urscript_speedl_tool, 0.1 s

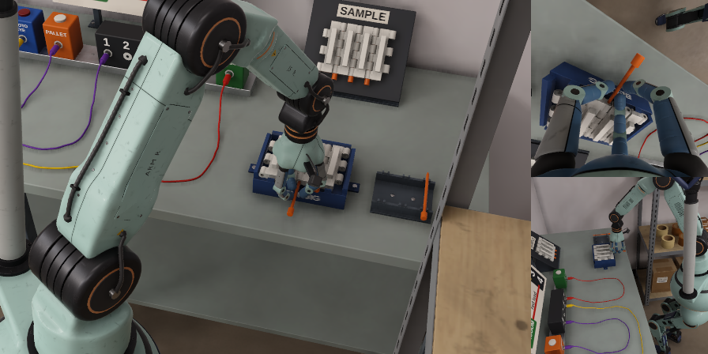R 98 1001 982, 0 100 2, -97 -1 23, 13, tips 0 -17 146, 12 7 145, -11 7 145. Base. Camera 1054, 3 70 71, 100 -4 0

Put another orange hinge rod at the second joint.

speedl(in_tool([0.000, 0.000, 0.000, 0.00, 0.00, 0.00]), a=5)
rq_move(202)
set_thumb([0.000, 0.000, 0.000])
set_index([0.000, 0.000, 0.000])
set_middle([-0.014, 0.009, 0.005])
set_base([0.000, 0.000, 0.00])
